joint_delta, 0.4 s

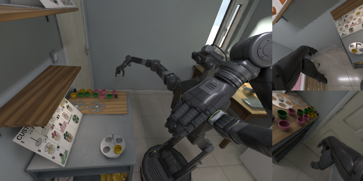R joints 79 99 -82 48 123 -60 -49, 272 -802 117, 0 0 -100, 98 -18 1, 40, tips 15 9 124, 15 85 126, 6 44 74, -10 40 66, -21 39 60. L joints 144 43 -83 81 98 -107 40, 418 245 530, 0 0 -100, -100 0 0, 96, tips 15 12 123, 21 -106 124, 4 -106 125, -13 -107 122, -28 -104 102. Torso joints 275. Base. Camera 667 401 783, -38 -74 -56, -91 40 9

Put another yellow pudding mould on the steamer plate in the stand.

R499500501502498500502499t500500500i500500500m500500500r500500500l500500500 L499500500499499501499500 B496417635
